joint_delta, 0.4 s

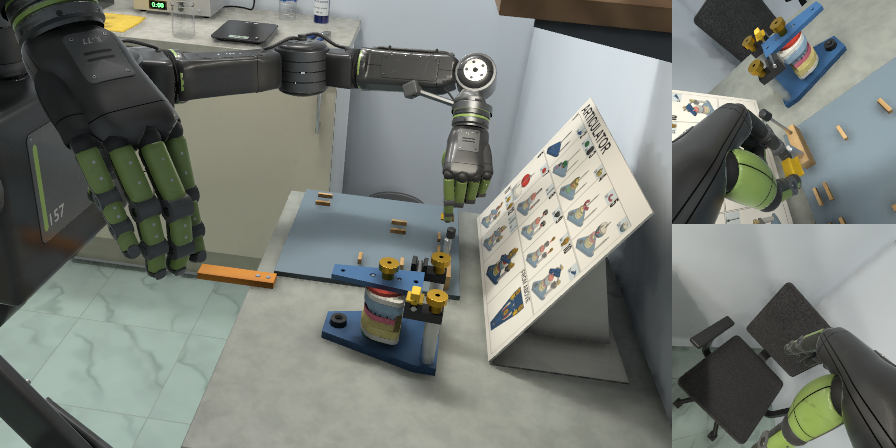R joints 149 61 -96 113 -84 114 -105, 357 -308 379, 0 0 -100, 86 -51 0, 96, tips 15 -12 123, 21 106 124, 4 106 125, -13 107 122, -28 104 102. L joints 90 43 -83 47 122 -89 -81, 573 316 103, 0 0 -100, -8 100 0, 6, tips 15 -32 124, 15 -61 125, 7 -45 63, -10 -42 56, -22 -41 51. Torso joints 378. Base. Camera 583 -726 645, -16 85 -49, 97 22 7

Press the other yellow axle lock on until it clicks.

R499501499501499499501500 L532485496631505542629494t502483494i503517494m500500500r500500500l501501501 T501 B500500500
